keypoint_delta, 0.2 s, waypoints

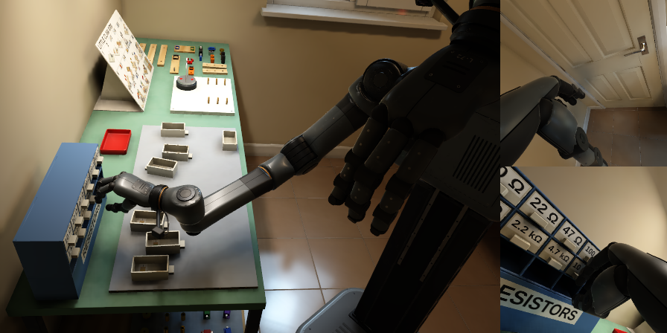R -287 691 711, -70 69 20, -66 -73 20, 15, tips 17 30 124, 25 60 124, 6 63 125, -13 40 66. L 161 231 303, 0 100 0, 75 0 66, 96, tips 17 13 122, 29 -106 123, 6 -107 125, -18 -107 121. Camera 812, 6 61 79, 99 -11 0

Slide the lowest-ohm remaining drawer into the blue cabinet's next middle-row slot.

R500500500503503499497497501t500498500i501508501m500502500r500500499 L499501500
